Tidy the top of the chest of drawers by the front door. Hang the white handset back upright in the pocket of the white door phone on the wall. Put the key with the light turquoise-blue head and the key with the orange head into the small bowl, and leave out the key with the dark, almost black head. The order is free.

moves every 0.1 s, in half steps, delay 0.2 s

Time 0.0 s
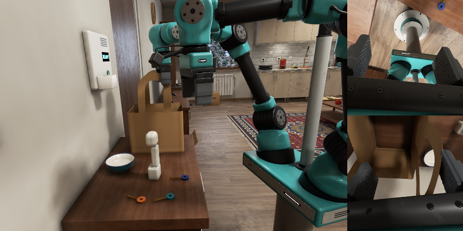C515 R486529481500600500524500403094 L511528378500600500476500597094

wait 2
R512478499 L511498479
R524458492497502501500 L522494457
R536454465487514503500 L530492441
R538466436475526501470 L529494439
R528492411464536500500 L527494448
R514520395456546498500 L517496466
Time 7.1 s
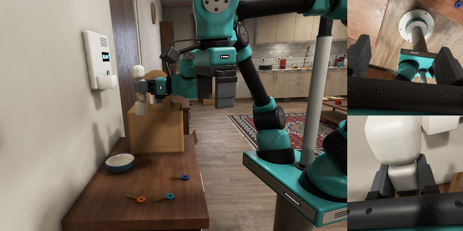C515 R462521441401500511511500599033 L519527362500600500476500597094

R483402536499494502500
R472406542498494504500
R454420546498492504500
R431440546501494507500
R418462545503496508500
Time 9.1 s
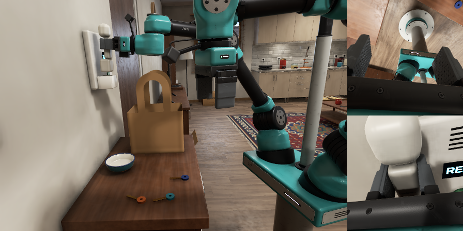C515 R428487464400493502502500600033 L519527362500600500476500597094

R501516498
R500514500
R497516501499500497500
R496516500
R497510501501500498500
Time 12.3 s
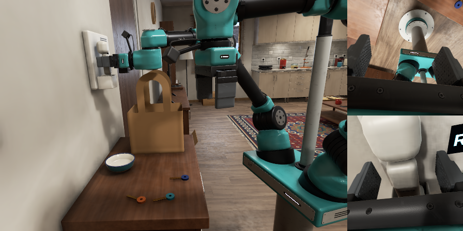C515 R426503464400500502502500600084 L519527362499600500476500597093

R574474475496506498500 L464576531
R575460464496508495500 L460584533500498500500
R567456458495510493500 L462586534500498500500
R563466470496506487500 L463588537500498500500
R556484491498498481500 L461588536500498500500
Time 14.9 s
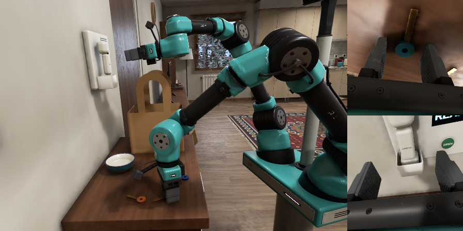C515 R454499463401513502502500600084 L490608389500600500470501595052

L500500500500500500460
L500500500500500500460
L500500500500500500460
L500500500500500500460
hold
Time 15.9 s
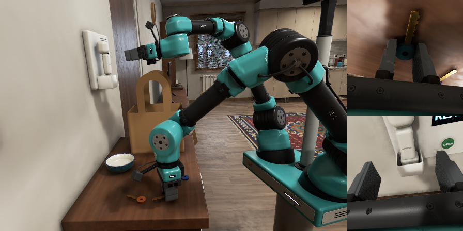C515 R454499463401513502502500600084 L489605390500600500470500596027

L426472556500530496500
L419478564499534497500
L419480569501534498500
L419480573501534498500
L425482571502532501500
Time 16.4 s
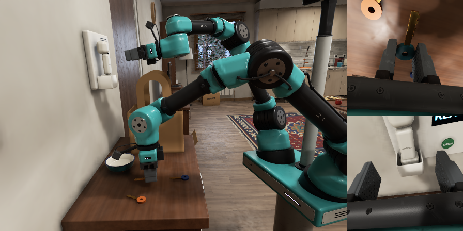C515 R454499463401513502502500600084 L470596405503600499498501600027

L425482576501532503500
L428486573501532503500
L433496573502532501500
L441506566502530501500
L454516559501526503500
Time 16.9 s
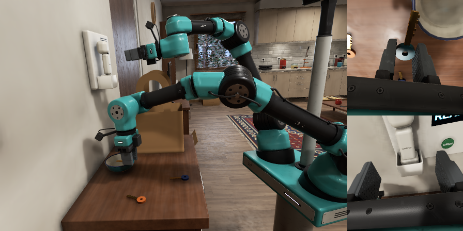C515 R454499463401513502502500600084 L450592425502600500529500596027

L466520548501522503500
L477518535501516503500
L486514522499510502500
hold
hold
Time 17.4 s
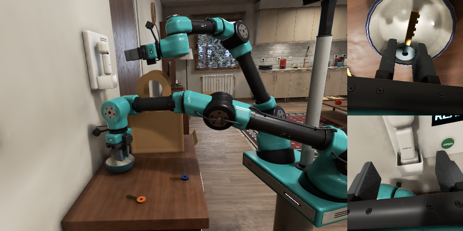C515 R454499463401513502502500600084 L442596436500600500546500589027

hold
hold
L507516499
L513532497
L511532497
L505528498502500501515
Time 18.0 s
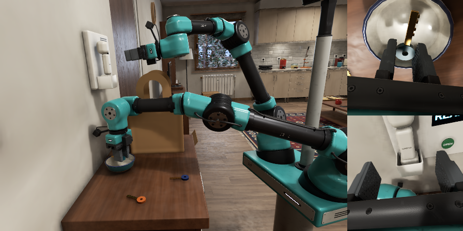C515 R454499463401513502502500600084 L443599436500600500546500589027

L503516499500500500510
L500504500500500500500
hold
L500498500
L500478500
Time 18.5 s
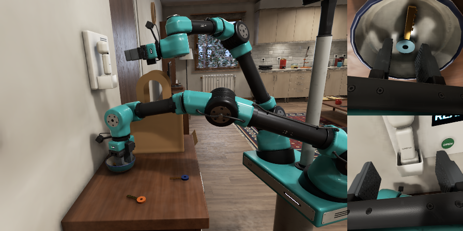C515 R454499463401513502502500600084 L443604436500600500546500589036

L502454492
L510450463500498500500
L521462430501498498515
L532478408501498498500
L541494404501498498500
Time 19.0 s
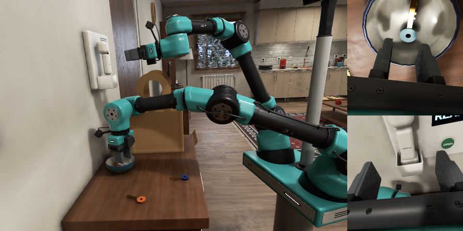C515 R454499463401513502502500600084 L445595431500600500545500589037

L545500400501496498500
L545502400
L546502402498498499500
L547502405497496501500
L543506417
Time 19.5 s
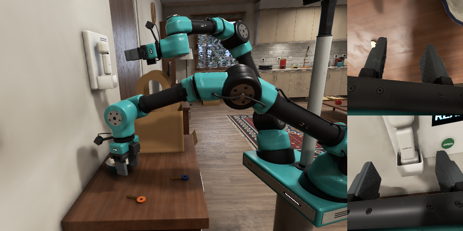C515 R454499463401513502502500600084 L457594404501600501543499590052

L538512432499498502500
L524522458
L511526483
L502518496
hold
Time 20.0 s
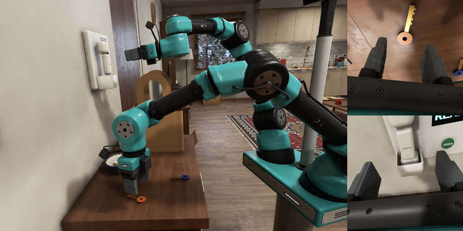C515 R454499463401513502502500600084 L466598386500600500541500591052

hold
L500500500
L500504500
L505520503
L510536503
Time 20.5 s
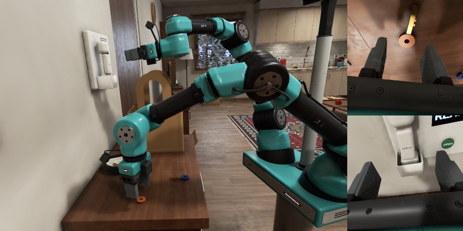C515 R454499463401513502502500600084 L466599386500600500541500591052

L508540502
L504534502
L502520501
L500506500
hold
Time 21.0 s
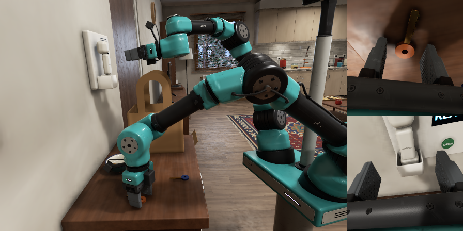C515 R454499463401513502502500600084 L468608386500600499541500591052

L500500500502500501460
L500500500502500501460
L500500500500500500460
L500500500500500500460
L500500500500500500467
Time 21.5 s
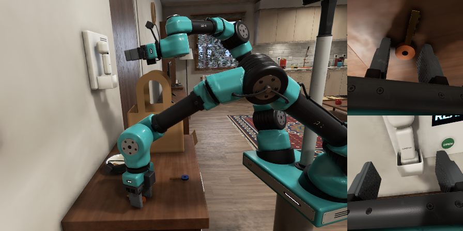C515 R454499463401513502502500600084 L468608386500600500541500591033

hold
L499496502
L495478504
L492460512
L476456537
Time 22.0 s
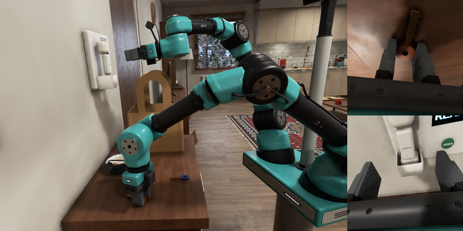C515 R454499463401513502502500600084 L468607387500600500541500591027

L458462564499502497500
L451470581499504497500
L453474586
L453476591502502501500
L456480590502502501500
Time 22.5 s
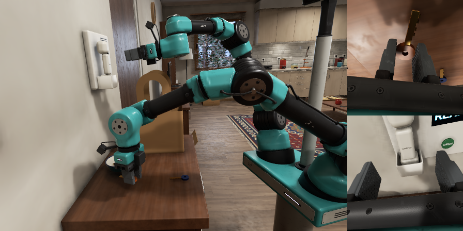C515 R454499463401513502502500600084 L457596404501600500543500590027

L457488592501504503500
L460500590499504502500
L468510583
L476514569500502500500
L482514547
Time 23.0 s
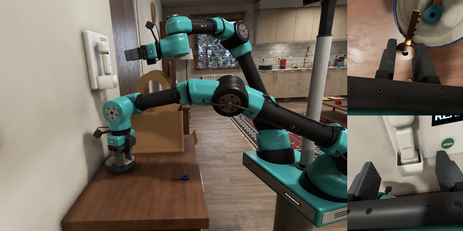C515 R454499463401513502502500600084 L446594428500600500545500589027

L489514535
L494506515
L497502505
L500500500
hold
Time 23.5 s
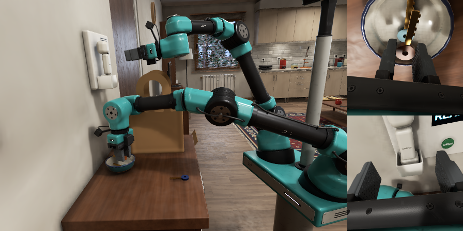C515 R454499463401513502502500600084 L443596436500600500546500589027

hold
L501516498
L504532497
L503534499
L500526500499500502514
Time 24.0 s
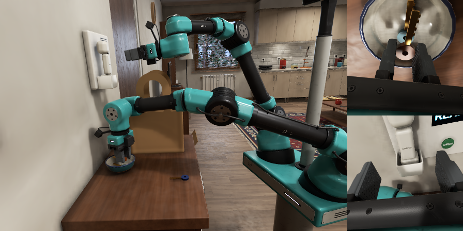C515 R454499463401513502502500600084 L444600436500600500546500589027

L500516500500500500510
L501504498500500500500
hold
L500498500
L500482500
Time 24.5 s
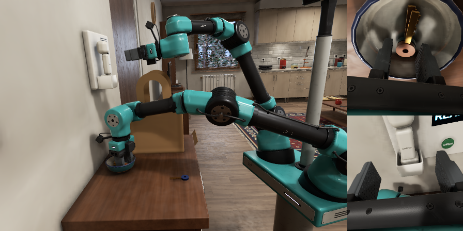C515 R454499463401513502502500600084 L444603436500600500546500589037

L502458501500500500523
L510434498
L522424498
L539424495
L555432494
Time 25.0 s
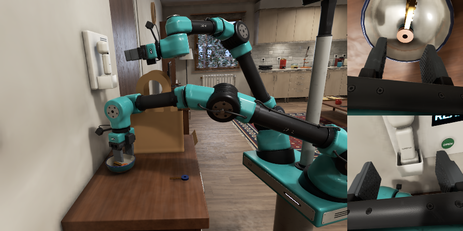C515 R454499463401513502502500600084 L445593435500600500546500589056

L558444492
L551460493
L539472495
L526480498
L513492500
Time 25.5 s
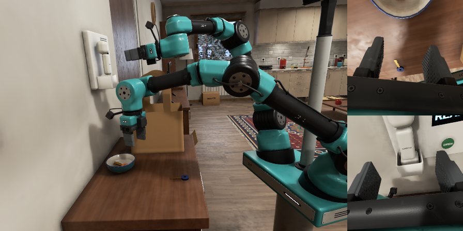C515 R454499463401513502502500600084 L460577434500600500546500589060

L504496500
hold
hold
hold
hold
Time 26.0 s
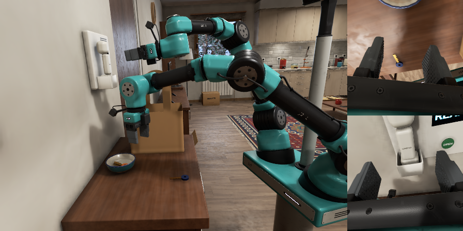C515 R454499463401513502502500600084 L461576434500600500546500589060

hold
hold
hold
hold
hold
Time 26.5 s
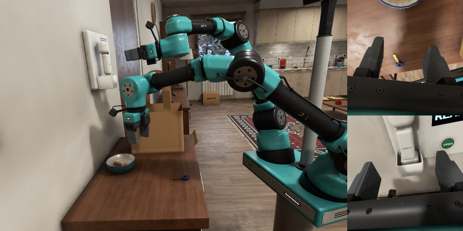C515 R454499463401513502502500600084 L461576434500600500546500589060

done
